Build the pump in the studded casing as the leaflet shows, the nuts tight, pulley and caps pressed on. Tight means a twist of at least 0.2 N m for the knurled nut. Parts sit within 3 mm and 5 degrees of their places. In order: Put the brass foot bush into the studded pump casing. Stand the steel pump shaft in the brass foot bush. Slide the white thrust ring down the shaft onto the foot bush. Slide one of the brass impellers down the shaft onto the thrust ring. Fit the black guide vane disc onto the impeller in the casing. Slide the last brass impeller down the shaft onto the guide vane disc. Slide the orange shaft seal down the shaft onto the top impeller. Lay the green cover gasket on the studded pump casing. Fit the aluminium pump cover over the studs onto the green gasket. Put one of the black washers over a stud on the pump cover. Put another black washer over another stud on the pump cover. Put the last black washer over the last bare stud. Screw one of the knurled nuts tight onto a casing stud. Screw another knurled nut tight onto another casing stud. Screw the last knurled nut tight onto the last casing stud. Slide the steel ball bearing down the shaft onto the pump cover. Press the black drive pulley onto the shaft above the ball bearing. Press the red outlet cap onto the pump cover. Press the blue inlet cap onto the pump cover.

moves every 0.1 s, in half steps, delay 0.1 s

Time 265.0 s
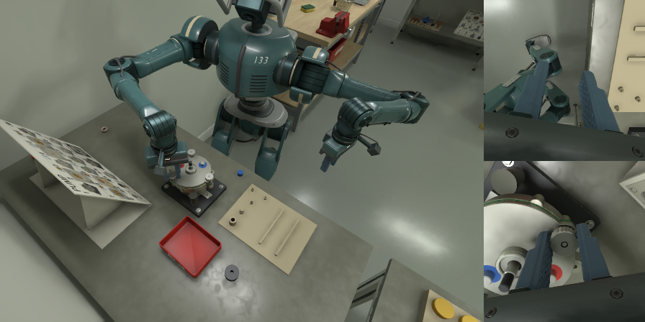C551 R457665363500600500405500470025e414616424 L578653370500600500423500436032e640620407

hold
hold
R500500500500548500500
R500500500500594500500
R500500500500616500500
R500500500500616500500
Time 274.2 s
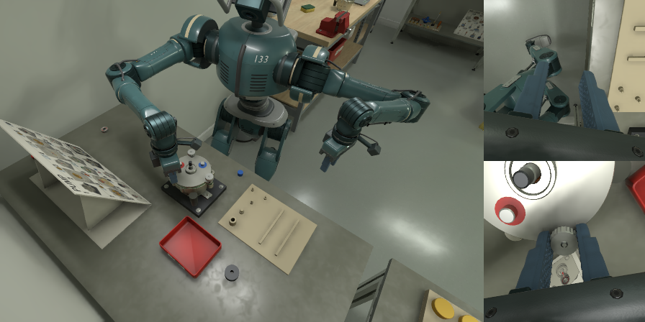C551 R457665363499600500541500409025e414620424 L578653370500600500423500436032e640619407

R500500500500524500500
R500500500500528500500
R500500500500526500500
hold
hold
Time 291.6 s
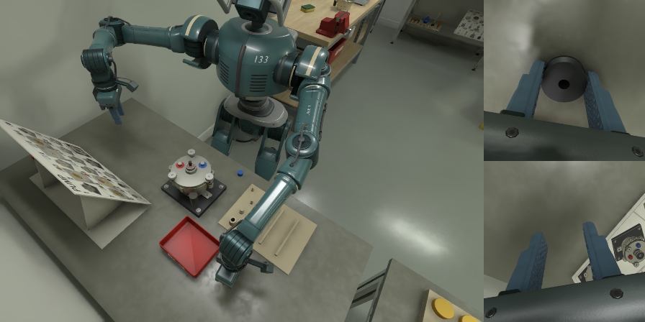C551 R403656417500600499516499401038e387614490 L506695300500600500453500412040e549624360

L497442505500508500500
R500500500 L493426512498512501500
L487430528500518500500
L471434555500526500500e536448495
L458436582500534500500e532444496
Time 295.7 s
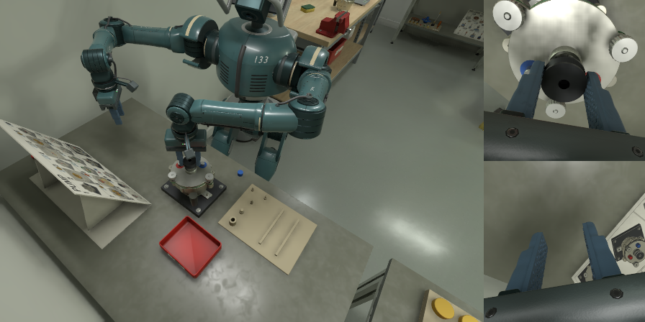C551 R403656417500600499516499401038e387614490 L469659372500600500400500496040e544598362

L500510500
L500514500
L500518500499500498500
L500524500
L502526499
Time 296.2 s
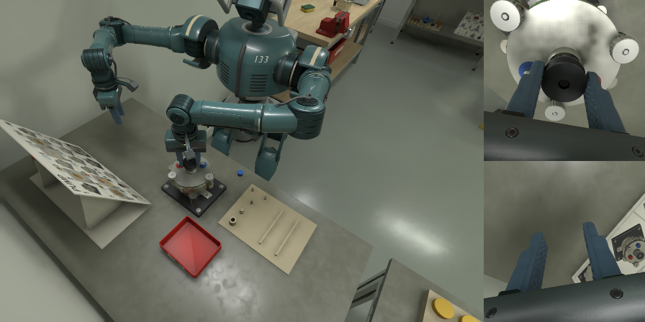C551 R403656417500600499516499401038e387614490 L469660372500600500400500496040e544598362

hold
L499500498
hold
L500502500500500500500
hold
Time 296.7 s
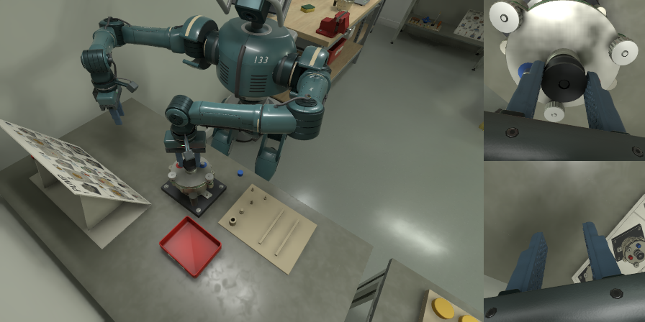C551 R403656417500600500516500401038e387614490 L469660371500600500400500496040e544598362

hold
hold
hold
L502502499500500500512
hold
hold
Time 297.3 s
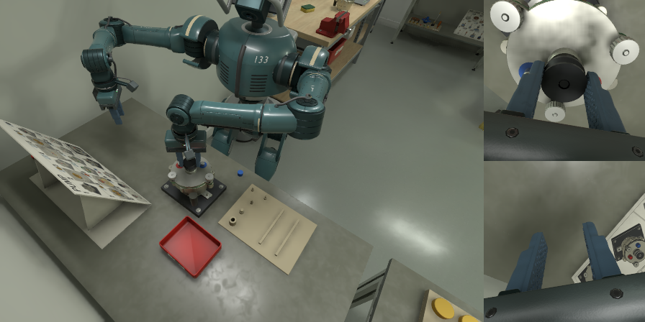C551 R403656417500600499516499401038e387614490 L469660372500600499400500496044e544598362

hold
hold
hold
L500472500
L502446499
L512438499
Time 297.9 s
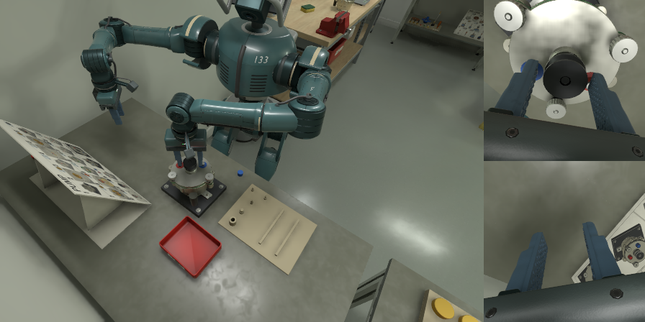C551 R403656417500600499516499401038e387614490 L469654371500600499400500496052e545596363

L529450499
L559472497
L592494494502500499500
L614506492
L624510492e622502492
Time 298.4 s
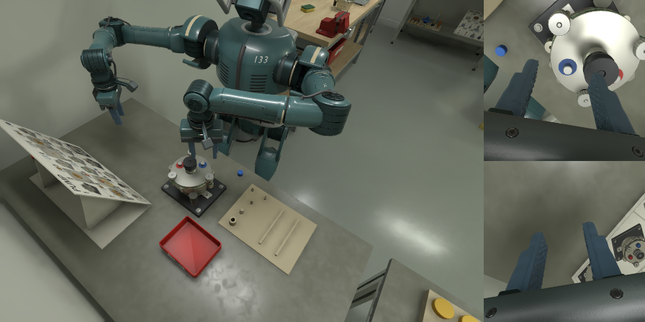C551 R403656417500600499516499401038e387614490 L484648371500600500400500496052e556593361

L627510493
L628510493
L630510492
L630510492
L628510493e631524548
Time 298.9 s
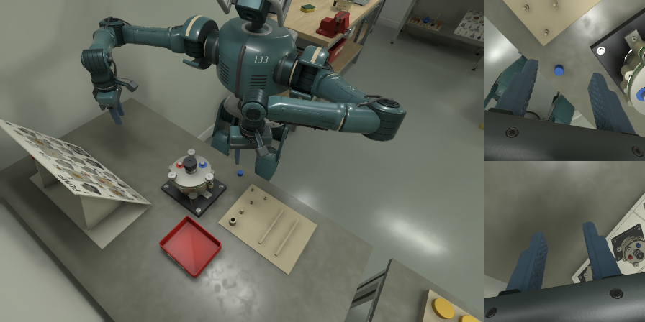C551 R403656417500600499516499401038e387614490 L517651369499600500400499496052e590596362

L626510491
L626510491
L622510492
L600508494
L576506496
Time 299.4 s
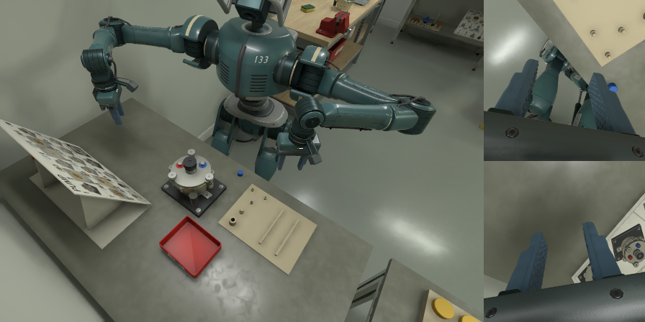C551 R403656417500600499516499401038e387614490 L550653367499600500400499496052e621605379

L539504498
L514502498
hold
hold
B500500501
B498497507
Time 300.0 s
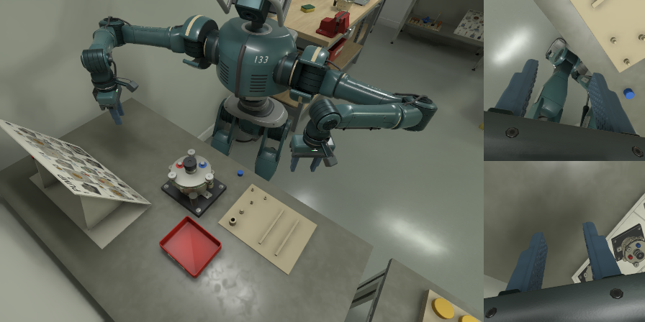C551 R403656417500600499516499401038e387614489 L557653366500600500400500496052e629609387

B496491519
B493483533
B491477545
B489471555
B488467564
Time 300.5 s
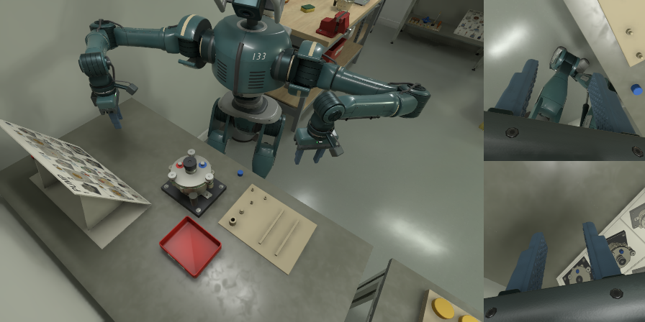C551 R403656411500600500526499404038e381614483 L562653376500600500401500486052e631609401

B487465569
B486464572
B486464571
B487466568
B488469562
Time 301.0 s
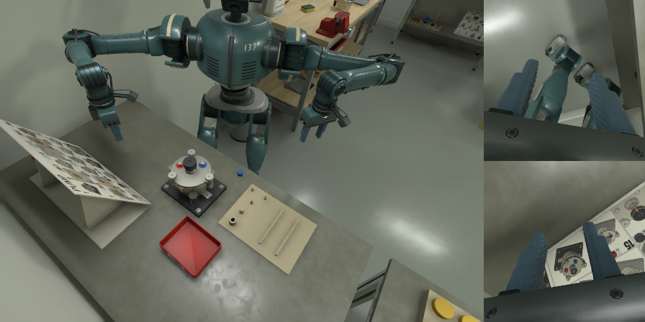C551 R408656395500600500552499415038e366614456 L570653406500600500409500459052e629609452

B490473553
B492478543
B494485530
B497492516
hold
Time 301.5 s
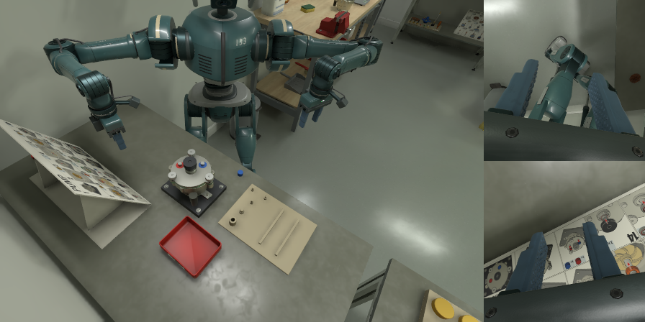C551 R412656388501600500563499422038e362614443 L570653421500600500415500447052e623609473

hold
hold
hold
hold
hold
R472498510500510500497
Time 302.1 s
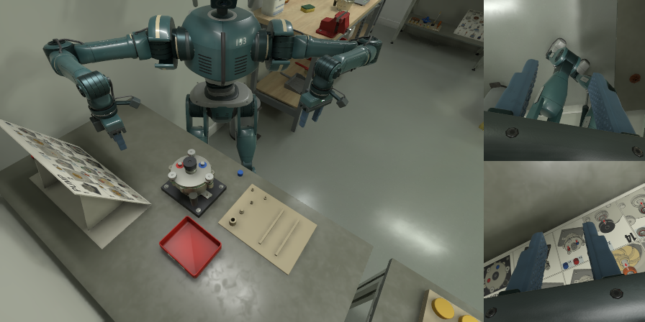C551 R412656387500600500563499423038e362614442 L571653421500600500415500447052e623609474

R444494521500524500500
R420490532500538500500
R410490534500550500500
R404490536500560500500
R402490537500566500500
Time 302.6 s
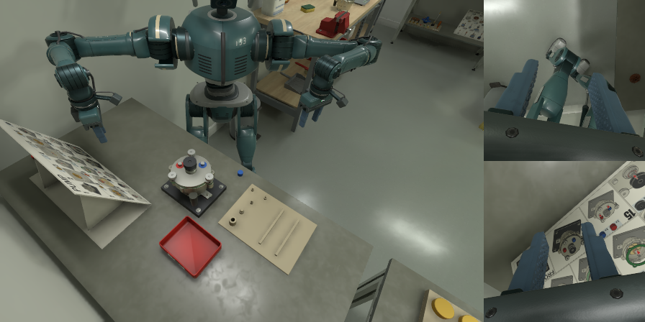C551 R392654395500600499531499405035e356614460 L571653421500600500415500447052e623609474

R404488536500568500500
R404488536502570501500
R404490536502570501500
R404492536500566500500
R404490536500558500500e498504546
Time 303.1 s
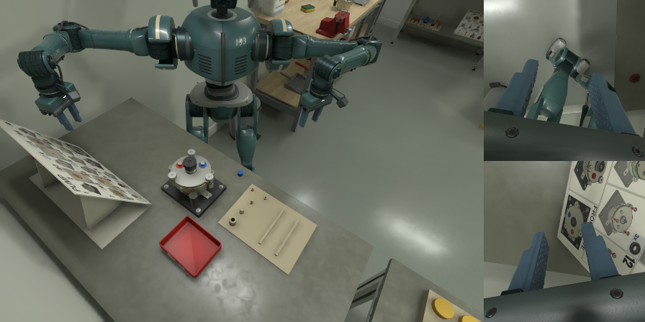C551 R369651403500600500475500403035e354613473 L571653421500600500415500447052e623609474

R404488536500552500500e502506537
R406490536501538502500
R402492537501524502500
R401496533501512502500
R405502525
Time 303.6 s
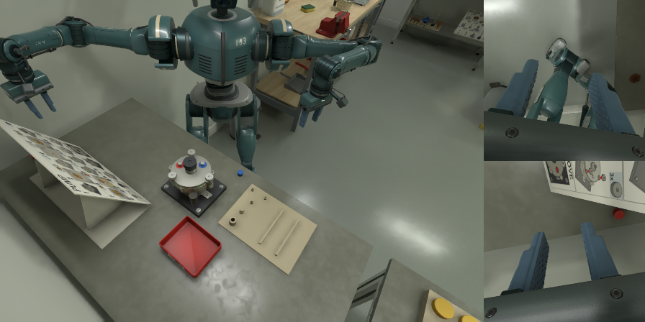C551 R343649412500600500442500418035e355614483 L571653421500600500415500447052e623609474

R414518511
R424536493500498500500
R439552475
R455560464
R466564457
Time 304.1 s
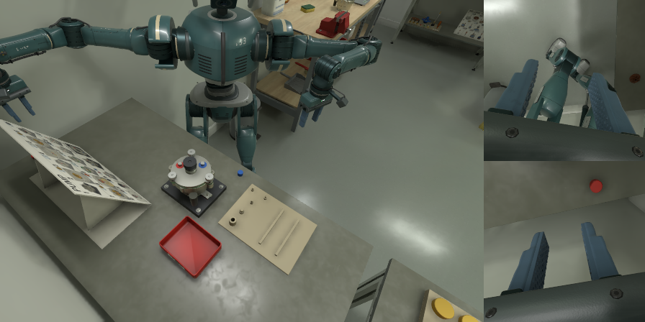C551 R323659411501600500442501419035e354613478 L571653421500600500415500447052e623609474

R470566456
R475570459
R482570463
R491570473
R497570482
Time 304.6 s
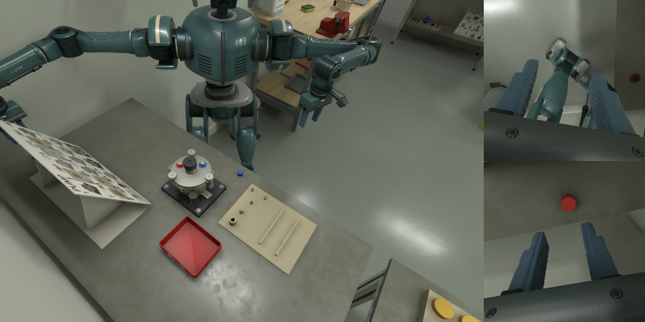C551 R317676401501600500442500419035e355615465 L571653421500600500415500447052e623609474

R501566489
R502556491
R500532494
R499512498
hold
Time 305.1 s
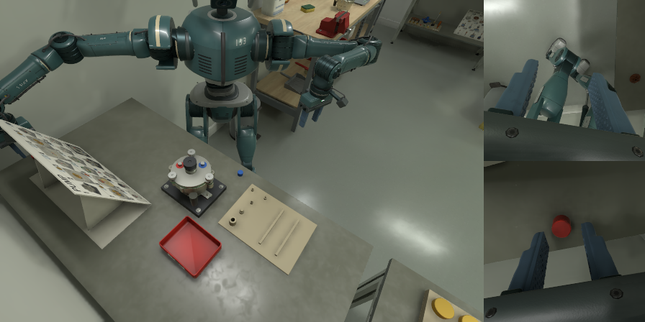C551 R317688400500600500442500419035e356617462 L571653421500600500415500447052e623609474

hold
hold
R502502499
R502506501
R503510503
R503510503
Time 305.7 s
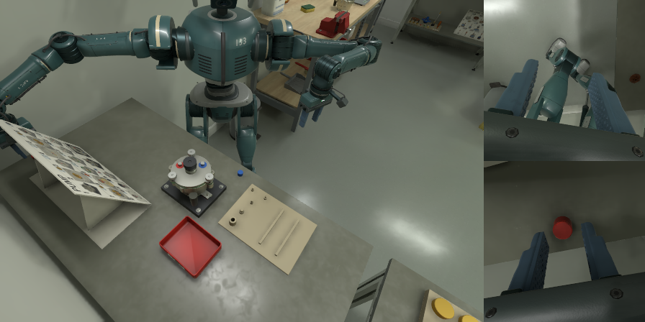C551 R317689400500600500442500419035e356617462 L571653421500600500415500447052e623609474

R502510501501500502500
R500510500
R500512500
R500512500
R500512500
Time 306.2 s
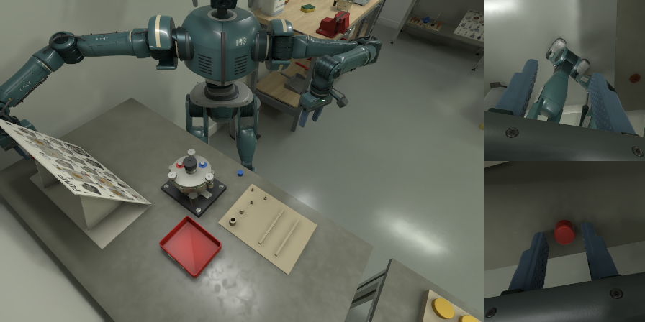C551 R317692400499600500442500419035e356617462 L571653421500600500415500447052e623609474

R500512500
R500512500
R500510500
R500506500
hold
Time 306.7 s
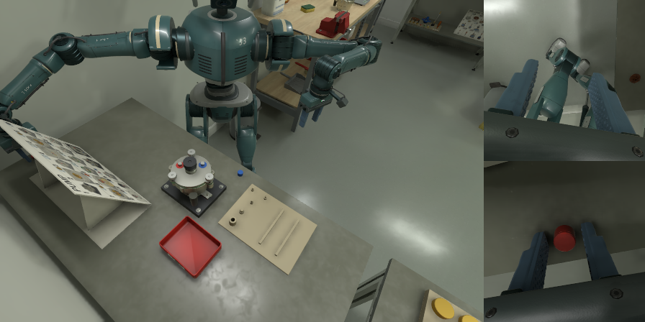C551 R317695400499600500442500419035e356618461 L571653421500600500415500447052e623609474

hold
R500500500500500500465
hold
hold
hold
hold
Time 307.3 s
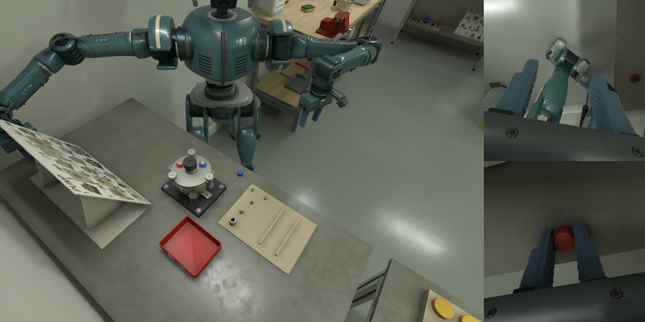C551 R317695400499600500442500419020e356618461 L571653421500600500415500447052e623609474

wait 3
R498474501
R499446502
R497428505
R499424504
R502422508
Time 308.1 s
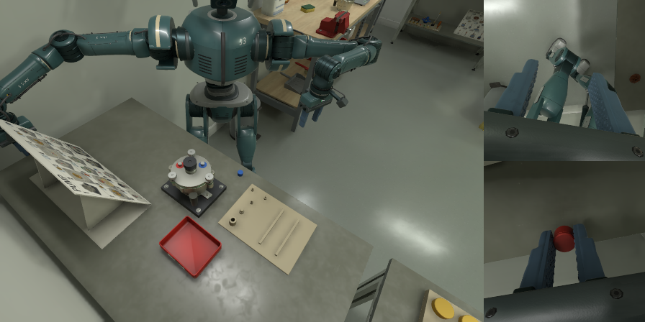C551 R317683401499600500442499419020e355615465 L571653421500600500415500447052e623609474

R506422515
R515426527
R524426537e498498548 Le502500499
R528428542
R532432543
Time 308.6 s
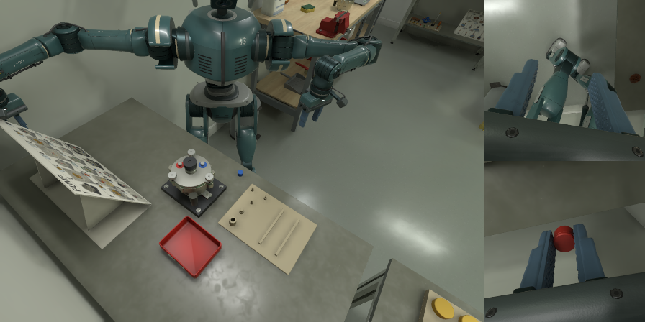C551 R321663407499600500442499419020e354614476 L571653421500600500415500447052e623609474

R541436539501500498500
R554440531
R576450515
R597464499e500504515
R617482479501490498500e499508496
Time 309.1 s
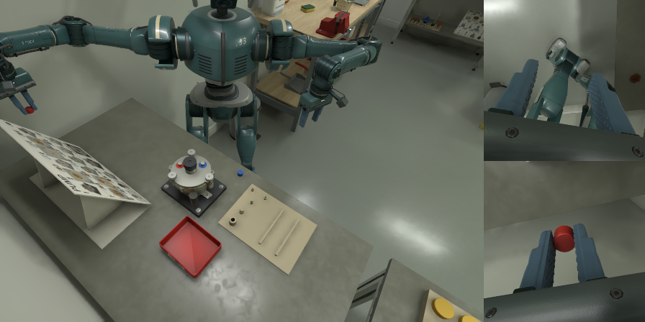C551 R335648415499600500442499419020e355613485 L571653421500600500415500447052e623609474

R626496466501478498500
R632502459501454498500
R628502460499430498500
R624502461499414498500
R618502462501408498500
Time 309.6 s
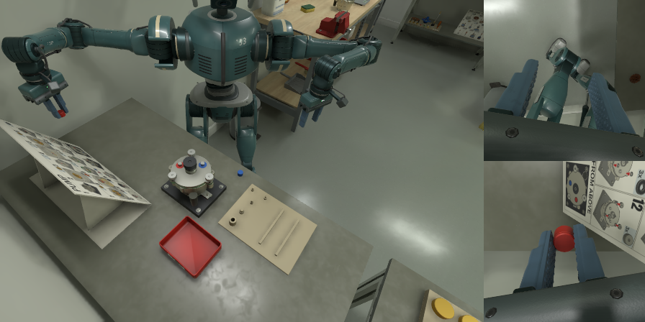C551 R367646407499600500477500403020e354613476 L571653421500600500415500447052e623609474

R612502464501404498500
R603502468499406498500
R596502472499408498500
R594502471499408498500
R594502471500406500500e519492424 Le501500502
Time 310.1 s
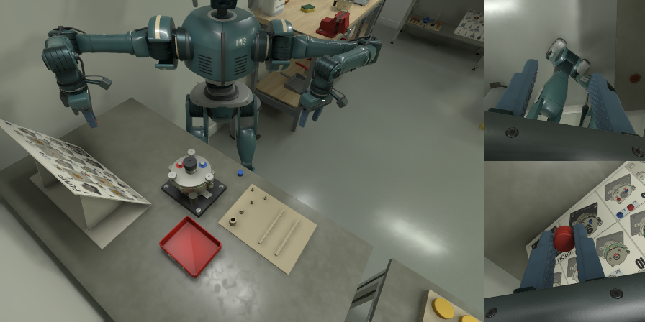C551 R395647399500600500558500419020e357613457 L571653421500600500415500447052e623609474

R594502471500406500500
R594500471500406500500
R592502473499406498500
R596500470499406498500
R599500469500406500500
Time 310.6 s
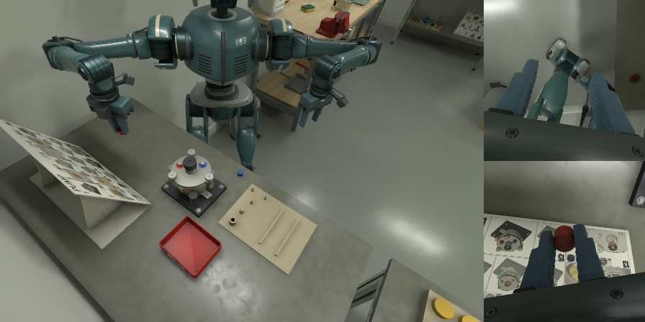C551 R419647391500600500600500491020e365612436 L571653421500600500415500447052e623609474

R605504468500406500500e562494413
R609508465500408500500e572492414
R613514457499412498500
R614522453499420498500
R594524458500444500500
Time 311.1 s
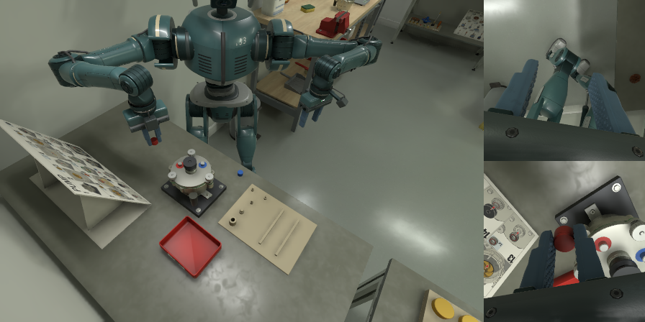C551 R448649382500600501574499568020e386612413 L571653421500600500415500447052e623609474

R566520470498470501500
R535512482498488499500
hold
hold
hold
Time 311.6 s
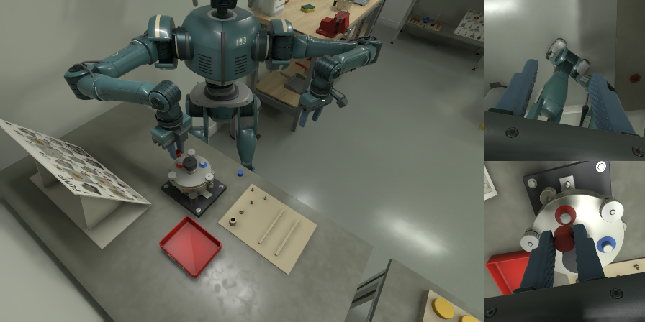C551 R460653376500600500558500581020e393613408 L571653421500600500415500447052e623609474

R501518502500500500500
R501536502
R501540502
R500532500
R501520502
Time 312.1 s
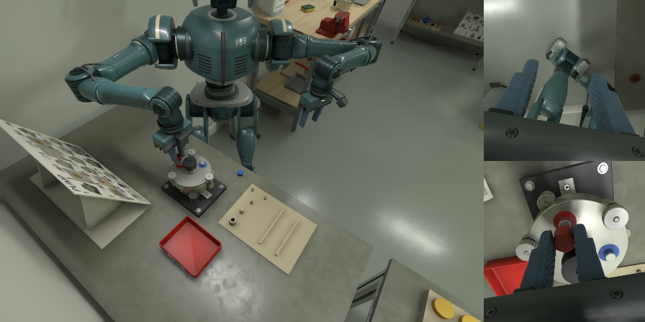C551 R460659377500600500558500581020e393616408 L571653421500600500415500447052e623609474

hold
R500500500
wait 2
R500504500
R500508500
R500512500
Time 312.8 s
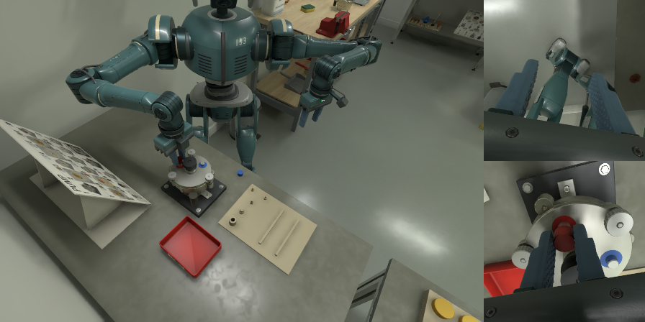C551 R460661377500600500558500581020e393617408 L571653421500600500415500447052e623609474

R500512500
R500510500
R500510500
R500510500
R500510500
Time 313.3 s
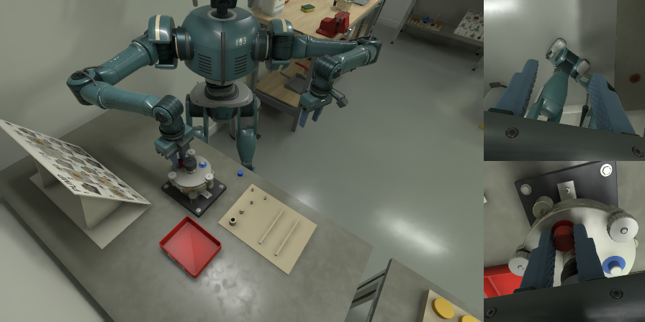C551 R460664377500600500558500581020e393619408 L571653421500600500415500447052e623609474

R500510500
R500512500
R500516500
R500520500
R500524500
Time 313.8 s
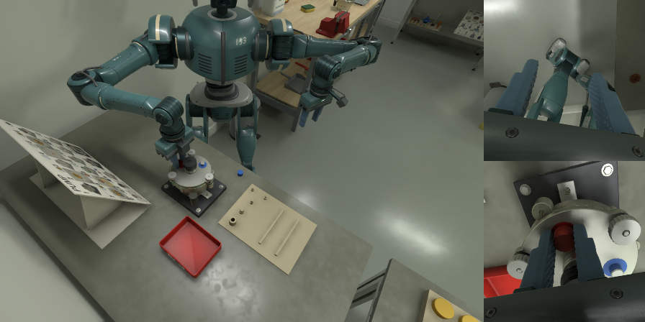C551 R460665377500600499558500581020e393619409 L571653421500600500415500447052e623609474

R500526500
R499502498500500500500
hold
hold
R500500500500500500500
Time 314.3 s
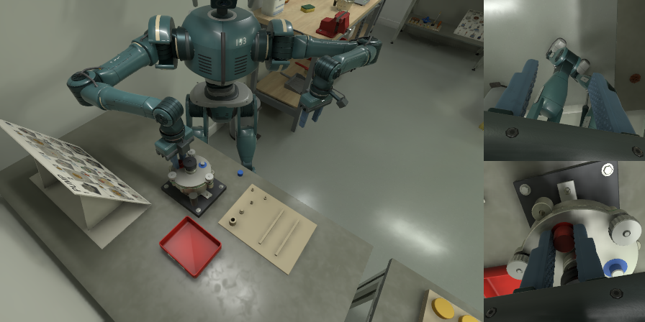C551 R460665377500600499558500581020e392619409 L571654421500600500415500447052e623609474

hold
hold
R500498500502500501500
R500496500
hold
hold
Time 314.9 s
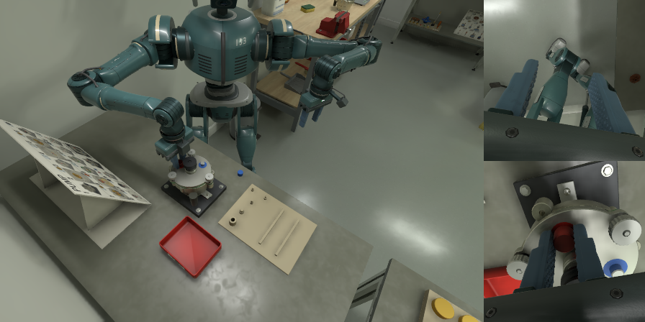C551 R460665377500600500558500581020e393619408 L571653421500600500415500447052e623609474

hold
hold
hold
R500500500
hold
hold
hold
R500500500500500500511
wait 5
R500468500
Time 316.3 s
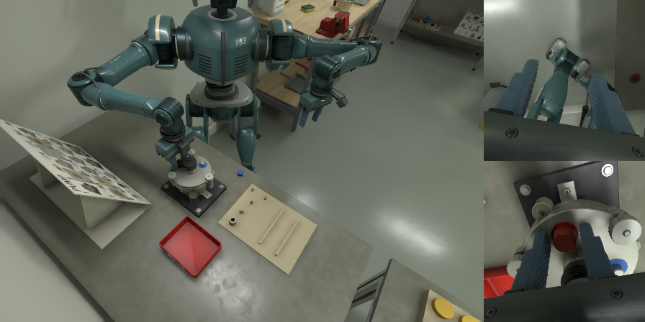C551 R460665376500600500558500581031e393619408 L571653421500600500415500447052e623609474

R502434501500500500504
R507416502500498500500
R516424504500494500500e516454491
R540448512500492500500e531452485
R570480521500490500500e548466479
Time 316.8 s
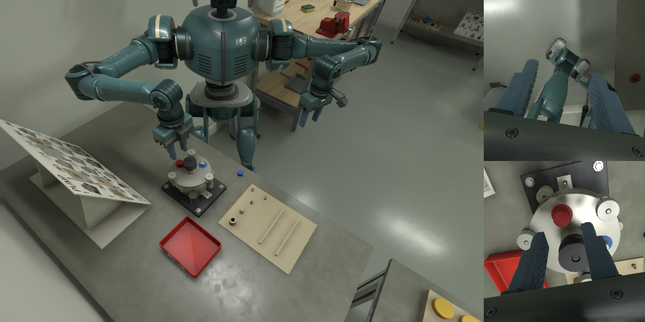C551 R461650377500600500557500582035e395612407 L571653421500600500415500447052e623609474

R598512527500484500500
R616534531500480500500
R615558534500476500500
R608576533500474500500
R599588529500476500500
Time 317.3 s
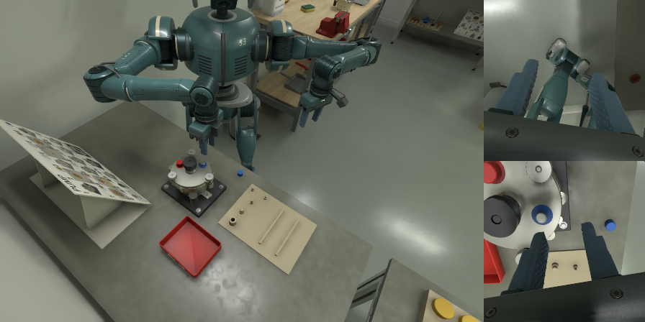C551 R486654384500600500544500590035e414610400 L571653421500600500415500447052e623609474

R592592525499478498500
R581596524499480498500
R567592519499482498500
R542584511500488500500
R516570504500494500500
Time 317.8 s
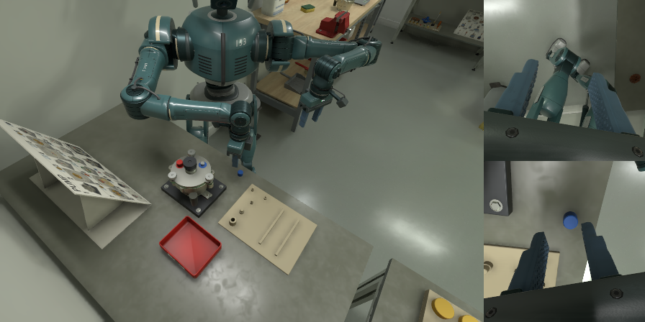C551 R510680392499600500524500597035e436623398 L571653421500600500415500447052e623609474

R502544499
hold
hold
hold
R500502500
R499504498
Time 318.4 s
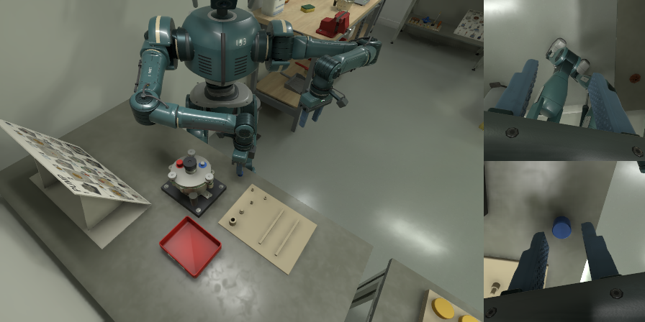C551 R511688392500600501523500597035e437626399 L571653421500600500415500447052e623609474

R499508498
R499510498499500498500
R499510498
R499510498
R500512500
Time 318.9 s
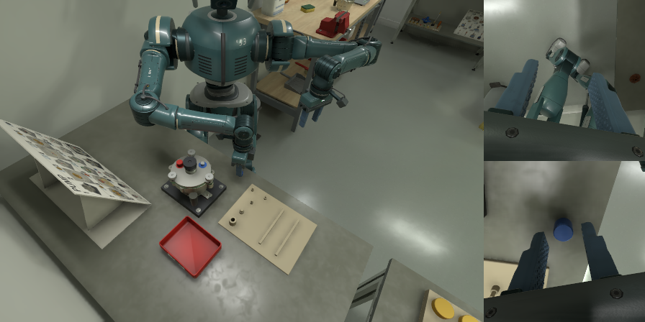C551 R511690391500600500523500597035e436627399 L571653421500600500415500447052e623609474

R500512500
R500512500
R500512500
R500512500
R500512500
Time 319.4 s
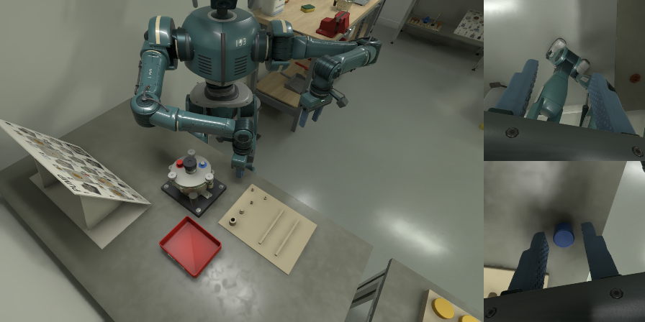C551 R511693391500600500523500597035e437629399 L571653421500600500415500447052e623609474

R500508500
R500504500
hold
R500500500500500500465
hold
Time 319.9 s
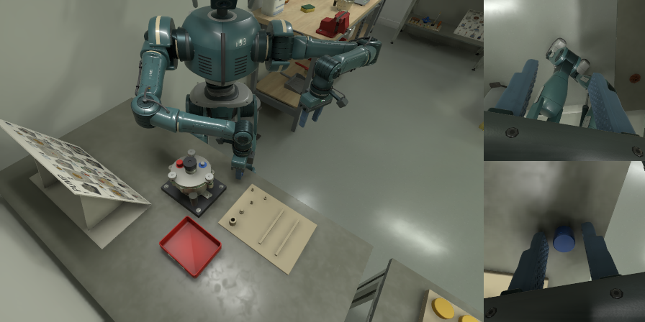C551 R511694391500600500523500597034e437630399 L571653421500600500415500447052e623609474

hold
hold
hold
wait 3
R498476501500496500500
R493448498500490500500
